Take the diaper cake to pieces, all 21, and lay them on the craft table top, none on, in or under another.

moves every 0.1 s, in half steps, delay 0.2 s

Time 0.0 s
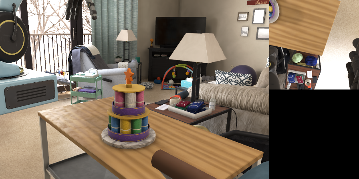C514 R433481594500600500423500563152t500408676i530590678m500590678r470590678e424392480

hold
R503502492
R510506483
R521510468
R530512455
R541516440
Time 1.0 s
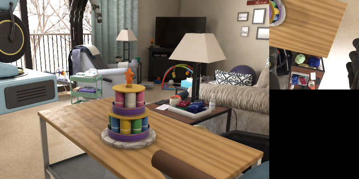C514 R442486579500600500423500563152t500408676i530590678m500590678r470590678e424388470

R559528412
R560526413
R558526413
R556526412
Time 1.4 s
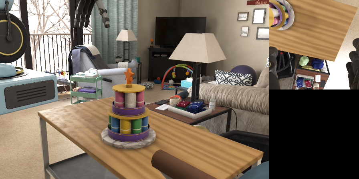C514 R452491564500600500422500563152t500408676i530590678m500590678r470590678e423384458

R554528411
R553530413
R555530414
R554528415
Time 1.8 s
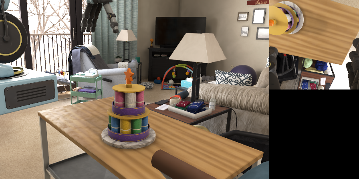C514 R465497544500600501422500563152t500408676i530590678m500590678r470590678e421381449

R554526415
R552526414
R555526414
R555524417
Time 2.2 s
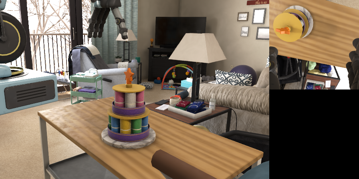C514 R475503527500600500422500563152t500408676i530590678m500590678r470590678e419380442

R551524423
R541520436
R532518449
R524512463
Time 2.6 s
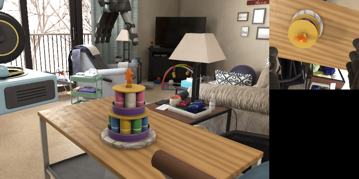C514 R486508511500600501422499563152t500408676i530590678m500590678r470590678e419379438

R516508477
R509504487
hold
hold
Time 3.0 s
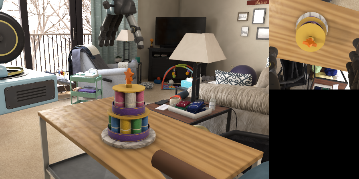C514 R490511505500600500422500563152t500408676i530590678m500590678r470590678e420379437

hold
Ri500501500r500501500
Ri500507497r500507497
Ri500517491r500517491
Ri500523487r500523487
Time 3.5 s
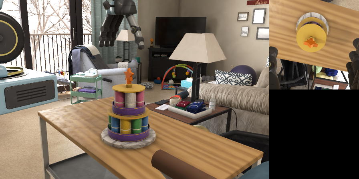C514 R491511504500600500423500563152t500408676i530591678m500590678r470591678e420379437

Ri500522487r500522487
Ri500519487r500519487
Ri500512491r500512491
hold
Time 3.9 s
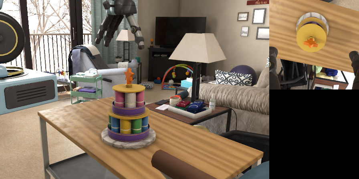C514 R491511504500600500423500563152t500407676i530616664m500590678r470616664e420379437

hold
R503504502498500503500t500502500m500498500
R508508506493502507500t500506500m500495500
R512514511489504512500t500509500m500492500
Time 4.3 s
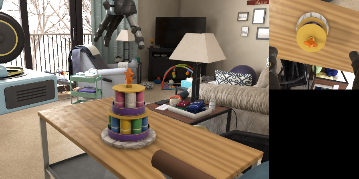C514 R491511504500600500423500563152t500407676i530624657m500590678r470624657e420379437

R515520513485506514500t500510500m500490500
R518524516482506519500t500510499m500490499
R523530516478506521500t500509499m500490499
R526534519475506524500t500507500m500490500
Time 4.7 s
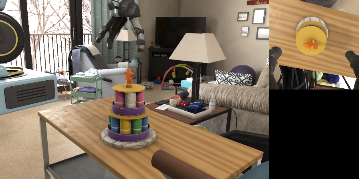C514 R493514506492599492425499566138t500418676i530625657m500579679r470625657e427381443

R527538517474508526500t500506500m500490500
R527538517474508526500t500506500m500489500
R527538517474508526500t500507500m500488500
R526536519475508524500t500508500m500488500
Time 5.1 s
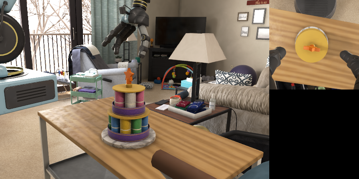C514 R497520509475594476428498569117t500426676i530625657m500567678r470625657e444388458

R524536518475508524500t500508499m500488500
R523536516476508522500t500508500m500495500
R520532517478506521500t500509500m500495500
R518526513483506517500t500509500m500497500
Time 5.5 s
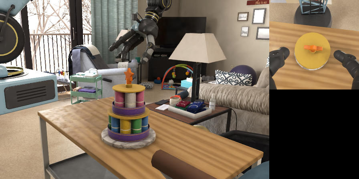C514 R502527512458583463432499573094t500435676i530625657m500553678r470625657e460401472

R513520509485504514500t500510500m500497500
R509514504490504510500t500498500
R506510502494502505500t500504500i500497503m500488499r500497503
Rt500501500i500501500m500499500r500501500
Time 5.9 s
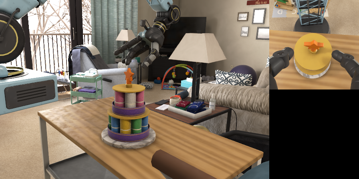C514 R505532515448572455435500576082t500444676i530625657m500549678r470625657e471413481

R500500500499500502500t500504499
Rt500504500i500501499r500501499
R500500500t500504500
hold
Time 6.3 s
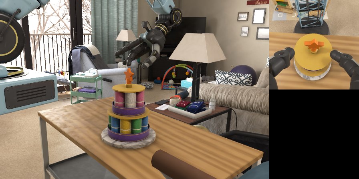C514 R506532515446570454435500576078t500446676i530624657m500547678r470624657e474416483

hold
R494510495
R488520489
R480532483
R480536480
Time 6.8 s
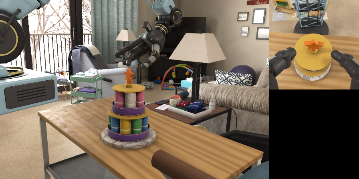C514 R505533515446570454435500576076t500449676i530623658m500548678r470623658e474416483

R476540478
R479536478
R483528483
R490518490
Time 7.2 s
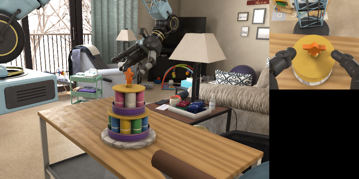C514 R501540511446570454435500576076t500449676i530623658m500548678r470623658e474416483

R495508496
hold
R500500500
R500500500
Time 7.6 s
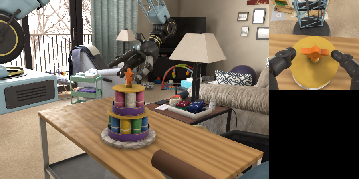C514 R499544508446570454435500576076t500449676i530623658m500548678r470623658e474416483

hold
Rt500503500m500497500
Rt500505500m500495500
hold
Rt500505500m500495500
Rt500505500m500495500
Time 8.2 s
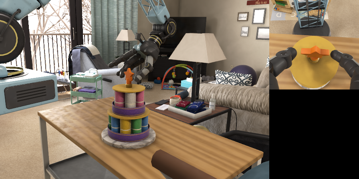C514 R499544508446570454435500576072t500451676i530623658m500546678r470623658e474416483

Rt500505500m500495500
Rt500505500m500495500
Rt500505500m500495500
Rt500505500m500495500
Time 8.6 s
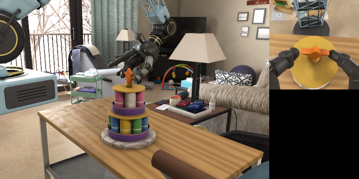C514 R499544508446570454435500576061t500456676i530623658m500540678r470623658e474416483

Rt500505500m500495500
Rt500505500m500495500
Rt500506500m500495500
Rt500506500m500495500
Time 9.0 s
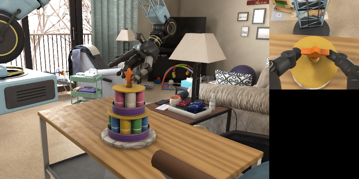C514 R499544508446570454435500576050t500461676i530623658m500535678r470623658e474416483

Rt500506500m500495500
Rt500506500m500495500
Rt500506500m500495500
Rt500506500m500495500
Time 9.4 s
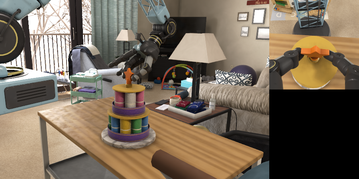C514 R499544508446570454435500576038t500467676i530623658m500529678r470623658e474416483

Rt500501500m500499500
Rt500503498i500500499m500495498r500500499
Rt500505498i500496504m500491497r500496504
Ri500492506r500492506
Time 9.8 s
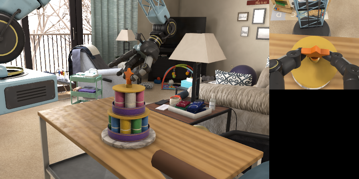C514 R499545508446570454435500576031t500471676i530623658m500526678r470623658e474416483

Rt500506499i500492506m500491498r500492506
Ri500492506r500492506
Ri500492505r500492505
Rt500506498i500492505m500491497r500492505
Ri500493505r500493505
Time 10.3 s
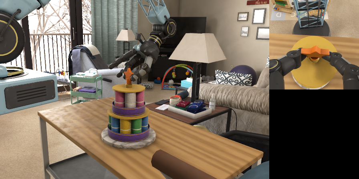C514 R499545508446570454435500576028t500473676i530613666m500524678r470613666e474416483

Ri500492505r500492505
Rt500506498i500495503m500490496r500495503
R500496500i500501499m500489496r500501499
Rt500507498i500501499r500501499
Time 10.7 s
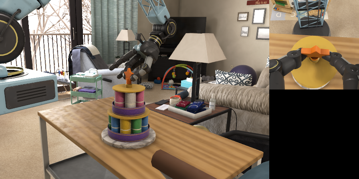C514 R499545508446570454436500576027t500473675i530605672m500524678r470605672e475416483

Ri500499500r500499500
Rt500505499m500491498
Ri500496502m500493498r500496502
Ri500496502m500491497r500496502
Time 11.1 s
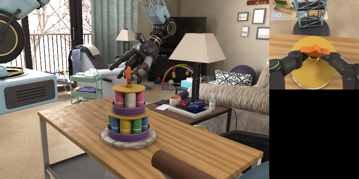C514 R499544508446570454435500576020t500477674i530602673m500520676r470602673e474416483

R501496498
R501492498t500504499i500497501m500489497r500497501
R500486500
R500482500i500498501r500498501
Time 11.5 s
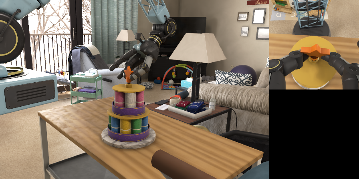C514 R499544509446570454435500576019t500478674i530598675m500520677r470598675e474416483

R501478498t500505499i500498501r500498501
R501476498t500503500m500495499
R500474500t500501500i500503498m500498499r500503498
R500476500i500507496r500507496
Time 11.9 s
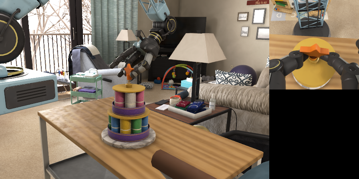C514 R499541508446571454435500576017t500478675i530596676m500518677r470596676e473414482

R498478499i500509495m500498499r500509495
R498480499i500508496r500508496e487490498
R498480499
R500484500
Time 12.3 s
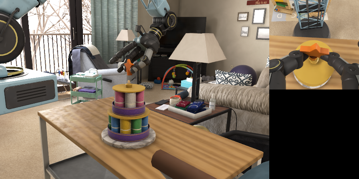C514 R499536508446571454435500576018t500478675i530601673m500519677r470601673e471412480

R500490500i500502499r500502499
hold
hold
Rm500497500
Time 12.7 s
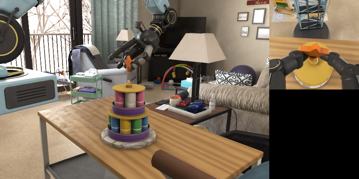C514 R499533508446571454435500576018t500478675i530606671m500519677r470606671e470411480

hold
Rm500497499
Rt500503500m500496499
R500502500
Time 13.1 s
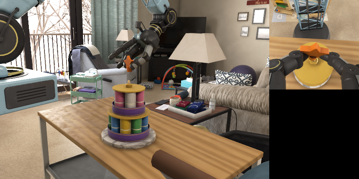C514 R499533508446570454435500576018t500478675i530607670m500518677r470607670e470411480

hold
hold
hold
R503498512502500497500
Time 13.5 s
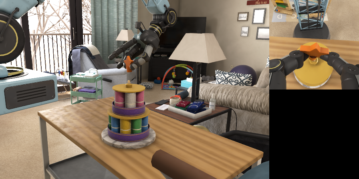C514 R499533508446570454435500576017t500478676i530607670m500518677r470607670e470411480

R506498526506500492500
R508498547511500488500
R508498560513500485500
R513496574516500482500
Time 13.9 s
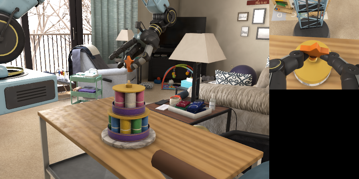C514 R499533510447572455436500576017t500478676i530607670m500518678r470607670e469411480

R515494582517500480500t500503499m500495498
R515496585518500478500i500497501m500494498r500497501
R515502585519500477500t500505498i500495503m500493497r500495503
R513512581521500478500i500493504m500492497r500493504
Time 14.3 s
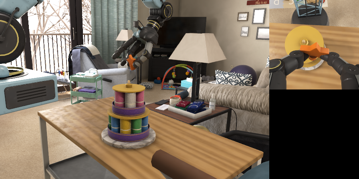C514 R502533525456582463436500576017t500478676i530607670m500518677r470607670e466410482

R511520577521500478500t500506498i500493504m500491497r500493504
R512532573521500478500i500494503m500490497r500494503
R511540570520500475500t500507498i500496502r500496502
R509550566520500475500i500497501r500497501
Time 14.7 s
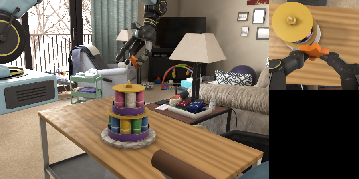C514 R505535541469591474436500576016t500479675i530600674m500518677r470600674e463409485

R507554562520500475500
R507560559521500478500
R507564559521500478500
R506566556522500476500e482512532
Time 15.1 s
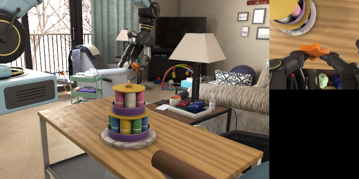C514 R507544555484598486436501577015t500479675i530595676m500518677r470595676e461411489

R505566555520498475500
R505566555520498475500
R506568554520500475500
R506568554522500476500
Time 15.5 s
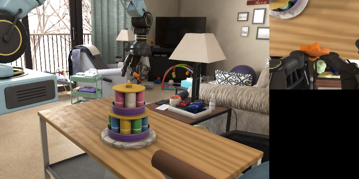C514 R509557567499600498436500577015t500479675i530595676m500518677r470595676e458414495

R503568554522500476500
R504568550518500478500
R504574545517500480500
R507576537515498483500
